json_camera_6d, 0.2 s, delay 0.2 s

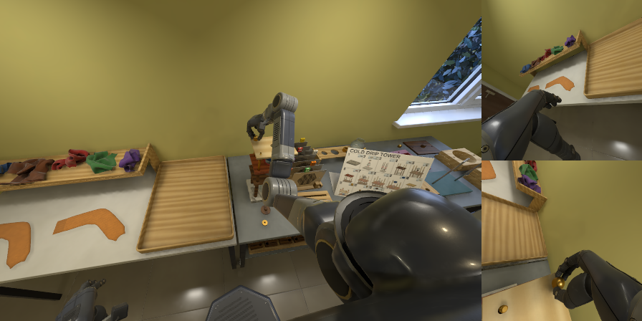R 73 -112 761, 9 60 80, -78 -45 43, 17, tips 15 31 124, 24 62 125, 6 64 125, -10 43 56, -22 42 51. L -383 404 456, -9 62 78, 67 62 -42, 96, tips 15 12 123, 21 -106 124, 4 -106 125, -13 -107 122, -28 -104 102. Base. Head -26 46. Camera 863, 0 -70 -72
{"right": {"position": [0.073, -0.112, 0.761], "rotation": [-0.614, 0.665, -0.425, -0.784, -0.450, 0.428], "gripper": 0.017, "thumb": [0.015, 0.031, 0.124], "index": [0.024, 0.062, 0.125], "middle": [0.006, 0.064, 0.125], "ring": [-0.010, 0.043, 0.056], "little": [-0.022, 0.042, 0.051]}, "left": {"position": [-0.383, 0.404, 0.456], "rotation": [0.739, -0.484, 0.468, 0.668, 0.616, -0.417], "gripper": 0.096, "thumb": [0.015, 0.012, 0.123], "index": [0.021, -0.106, 0.124], "middle": [0.004, -0.106, 0.125], "ring": [-0.013, -0.107, 0.122], "little": [-0.028, -0.104, 0.102]}, "base": [0.000, 0.000, 0.000], "head": [-0.450, 0.798]}

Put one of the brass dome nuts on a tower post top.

{"right": {"position": [0.072, -0.110, 0.763], "rotation": [-0.679, 0.624, -0.386, -0.726, -0.497, 0.474], "gripper": 0.002, "thumb": [0.017, 0.045, 0.120], "index": [0.023, 0.056, 0.123], "middle": [0.006, 0.056, 0.122], "ring": [-0.010, 0.044, 0.055], "little": [-0.021, 0.041, 0.051]}, "left": {"position": [-0.383, 0.404, 0.456], "rotation": [0.739, -0.484, 0.468, 0.668, 0.617, -0.417], "gripper": 0.096, "thumb": [0.015, 0.012, 0.123], "index": [0.021, -0.106, 0.124], "middle": [0.004, -0.106, 0.125], "ring": [-0.013, -0.107, 0.122], "little": [-0.028, -0.104, 0.102]}, "base": [0.000, 0.000, 0.000], "head": [-0.449, 0.798]}
